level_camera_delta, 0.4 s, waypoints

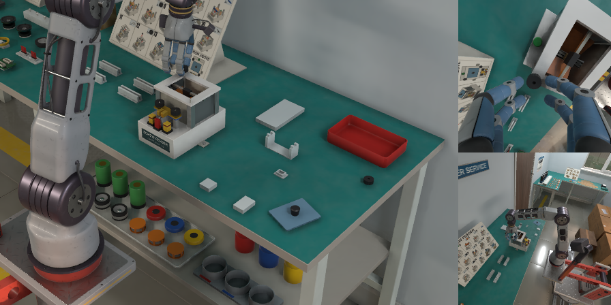R -115 946 1660, -7 100 1, -24 0 -97, 34, tips 18 -25 146, 18 25 146, -18 24 147, -18 -24 147. Base. Camera 1100, 1 59 80, 100 -2 0

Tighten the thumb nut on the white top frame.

R500500496500474500499t501499500i500500500m500501500r500499500 B500500500
